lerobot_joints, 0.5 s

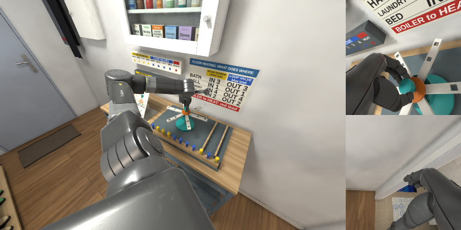R joints 126 23 -75 55 -99 101 -148, 540 -176 610, -1 0 -100, 100 0 -1, 96, tips 15 -12 123, 21 106 124, 4 106 125, -13 107 122, -28 104 102. L joints 31 94 -43 104 53 -70 83, 373 600 174, -1 0 -100, -48 -88 0, 24, tips 16 -26 124, 24 -65 125, 5 -64 125, -10 -40 59, -21 -40 54. Torso joints 396. Base. Head 65 40. Camera 27 79 637, 32 69 -65, 90 -43 0
{"right_j1.pos": 125.9, "right_j2.pos": 22.7, "right_j3.pos": -75.3, "right_j4.pos": 55.2, "right_j5.pos": -98.8, "right_j6.pos": 101.2, "right_j7.pos": -148.5, "right_grip.pos": 100, "right_thumb_x.pos": 15.0, "right_thumb_y.pos": -11.9, "right_thumb_z.pos": 123.1, "right_index_x.pos": 21.1, "right_index_y.pos": 105.6, "right_index_z.pos": 124.2, "right_middle_x.pos": 4.0, "right_middle_y.pos": 106.2, "right_middle_z.pos": 125.3, "right_ring_x.pos": -12.5, "right_ring_y.pos": 106.7, "right_ring_z.pos": 121.6, "right_little_x.pos": -28.2, "right_little_y.pos": 104.3, "right_little_z.pos": 102.2, "left_j1.pos": 31.0, "left_j2.pos": 94.2, "left_j3.pos": -42.7, "left_j4.pos": 103.9, "left_j5.pos": 53.0, "left_j6.pos": -70.2, "left_j7.pos": 83.2, "left_grip.pos": 25, "left_thumb_x.pos": 16.3, "left_thumb_y.pos": -26.1, "left_thumb_z.pos": 124.2, "left_index_x.pos": 24.4, "left_index_y.pos": -64.9, "left_index_z.pos": 125.1, "left_middle_x.pos": 4.9, "left_middle_y.pos": -64.5, "left_middle_z.pos": 125.5, "left_ring_x.pos": -10.0, "left_ring_y.pos": -39.8, "left_ring_z.pos": 59.4, "left_little_x.pos": -21.4, "left_little_y.pos": -40.0, "left_little_z.pos": 53.6, "t1.pos": 395.9, "forward.pos": 0.0, "left.pos": 0.0, "turn_left.pos": 0.0, "pan.pos": 64.8, "tilt.pos": 40.5}

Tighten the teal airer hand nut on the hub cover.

{"right_j1.pos": 125.9, "right_j2.pos": 22.9, "right_j3.pos": -75.3, "right_j4.pos": 55.3, "right_j5.pos": -98.8, "right_j6.pos": 101.2, "right_j7.pos": -148.5, "right_grip.pos": 100, "right_thumb_x.pos": 14.9, "right_thumb_y.pos": -11.9, "right_thumb_z.pos": 123.1, "right_index_x.pos": 21.1, "right_index_y.pos": 105.6, "right_index_z.pos": 124.2, "right_middle_x.pos": 3.9, "right_middle_y.pos": 106.2, "right_middle_z.pos": 125.3, "right_ring_x.pos": -12.6, "right_ring_y.pos": 106.7, "right_ring_z.pos": 121.6, "right_little_x.pos": -28.2, "right_little_y.pos": 104.3, "right_little_z.pos": 102.2, "left_j1.pos": 26.6, "left_j2.pos": 105.3, "left_j3.pos": -49.7, "left_j4.pos": 97.5, "left_j5.pos": 89.4, "left_j6.pos": -30.8, "left_j7.pos": 19.1, "left_grip.pos": 9, "left_thumb_x.pos": 18.3, "left_thumb_y.pos": -58.9, "left_thumb_z.pos": 111.3, "left_index_x.pos": 22.0, "left_index_y.pos": -50.1, "left_index_z.pos": 119.8, "left_middle_x.pos": 5.1, "left_middle_y.pos": -47.7, "left_middle_z.pos": 118.3, "left_ring_x.pos": -9.9, "left_ring_y.pos": -41.5, "left_ring_z.pos": 56.0, "left_little_x.pos": -21.6, "left_little_y.pos": -41.6, "left_little_z.pos": 50.6, "t1.pos": 395.8, "forward.pos": 0.0, "left.pos": 0.1, "turn_left.pos": 0.0, "pan.pos": 64.7, "tilt.pos": 40.5}
